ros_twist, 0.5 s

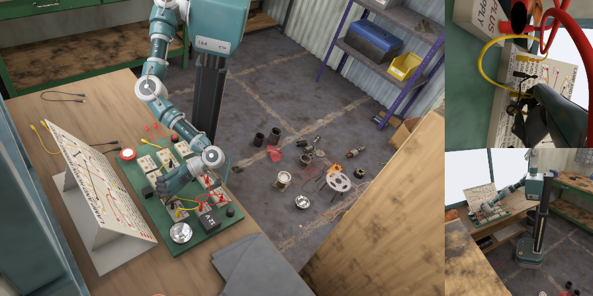R 591 -36 843, -13 -81 -57, 99 -16 0, 0, tips 17 36 105, 19 56 108, 6 45 63, -10 43 56, -22 42 51. Base. Camera 1211 182 1791, -67 -3 -74, -19 97 14

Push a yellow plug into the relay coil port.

twist: {linear: {x: -0.001, y: 0.000, z: -0.003}, angular: {x: 0.00, y: 0.00, z: 0.00}}
gripper: {position: 0.000}
thumb: {thumb_x: 0.000, thumb_y: 0.000, thumb_z: 0.000}
index: {index_x: 0.000, index_y: 0.000, index_z: 0.000}
middle: {middle_x: 0.000, middle_y: 0.000, middle_z: 0.000}
ring: {ring_x: 0.000, ring_y: 0.000, ring_z: 0.000}
little: {little_x: 0.000, little_y: 0.000, little_z: 0.000}
cmd_vel: {linear: {x: 0.000, y: 0.000}, angular: {z: 0.000}}
